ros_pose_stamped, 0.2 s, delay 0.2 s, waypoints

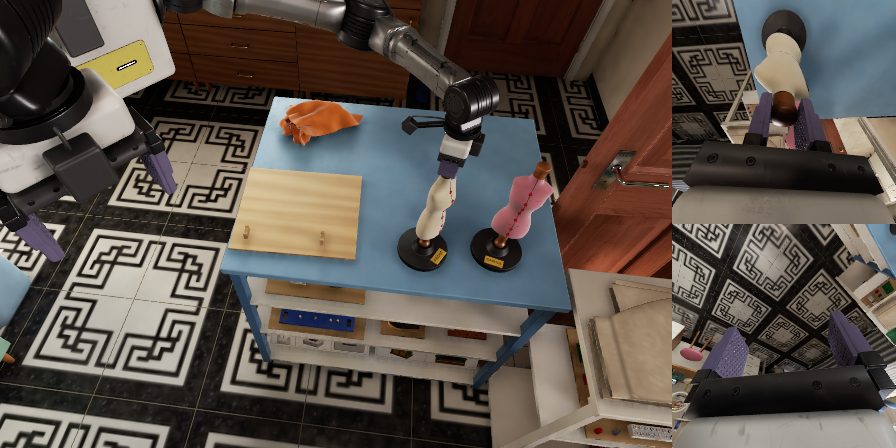R 587 -136 729, 0 0 -100, 0 100 0, 94. L 593 465 344, 0 0 -100, -44 90 0, 28. Base. Camera 891 -149 1029, -42 40 -82, 68 73 1
right_pose: {position: {x: 0.5874, y: -0.1361, z: 0.7291}, orientation: {x: 0.000, y: 1.000, z: 0.000, w: 0.000}}
right_gripper: {position: 0.0940}
left_pose: {position: {x: 0.5933, y: 0.4648, z: 0.3436}, orientation: {x: 0.223, y: -0.975, z: 0.000, w: 0.002}}
left_gripper: {position: 0.0282}
base: {forward: 0.0000, left: 0.0000, turn_left: 0.000}

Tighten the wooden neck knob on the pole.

right_pose: {position: {x: 0.5875, y: -0.1365, z: 0.7294}, orientation: {x: 0.000, y: 1.000, z: 0.000, w: 0.000}}
left_pose: {position: {x: 0.5936, y: 0.4643, z: 0.3442}, orientation: {x: -0.023, y: -1.000, z: 0.000, w: 0.002}}
left_gripper: {position: 0.0172}
base: {forward: 0.0004, left: -0.0004, turn_left: 0.000}
